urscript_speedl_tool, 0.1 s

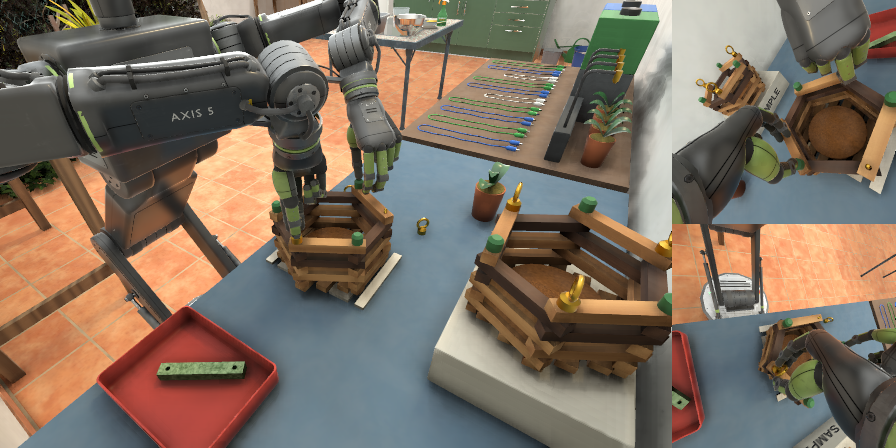R -72 332 419, 5 94 -34, -14 34 93, 17, tips 15 32 124, 23 61 125, 6 67 125, -10 40 61, -21 40 55. L 43 336 554, -1 100 0, -37 -1 93, 34, tips 15 -22 123, 24 -71 125, 7 -71 125, -10 -40 66, -21 -39 60. Base. Camera 482, -2 62 78, 100 3 0

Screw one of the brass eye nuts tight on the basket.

speedl(in_tool([0.000, 0.000, 0.000, 0.00, 0.00, 0.00]), a=5) # right
rq_move(252) # right
set_thumb([0.002, 0.017, -0.011]) # right
set_index([0.000, -0.019, -0.005]) # right
set_middle([0.000, -0.012, -0.004]) # right
set_ring([0.000, 0.000, 0.000]) # right
set_little([0.000, 0.000, 0.000]) # right
speedl(in_tool([0.000, 0.000, 0.000, 0.00, 0.00, 0.00]), a=5) # left
rq_move(166) # left
set_thumb([0.000, 0.000, 0.000]) # left
set_index([0.000, 0.000, 0.000]) # left
set_middle([0.000, 0.000, 0.000]) # left
set_ring([0.000, 0.000, 0.000]) # left
set_little([0.000, 0.000, 0.000]) # left
set_base([0.000, 0.000, 0.00])
